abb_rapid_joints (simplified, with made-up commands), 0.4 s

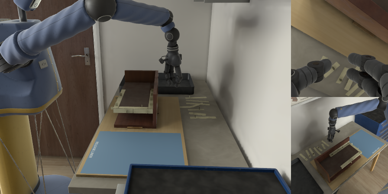R joints 117 18 -114 86 -70 24 39, 876 -19 211, 8 9 -99, -48 87 4, 27, tips 0 -25 176, 15 24 178, -15 24 178. Torso joints 609. Base. Camera 815 -1462 649, -6 94 -34, 100 7 0
MoveAbsJ [117.1,18.2,-114.0,85.6,-69.8,24.4,39.4], v10, fine, tool0;
g_MoveTo 27.1;
Set_thumb [0.0,-25.5,176.4];
Set_index [15.2,24.2,178.4];
Set_middle [-15.2,24.1,178.1];
Set_torso [609.2];
Set_base [0.0,0.0,0.0];

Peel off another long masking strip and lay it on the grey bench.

MoveAbsJ [121.6,22.7,-110.1,98.9,-71.4,23.4,54.3], v300, fine, tool0;
g_MoveTo 27.6;
Set_thumb [0.0,-25.4,176.5];
Set_index [15.2,24.3,178.4];
Set_middle [-15.2,23.6,178.0];
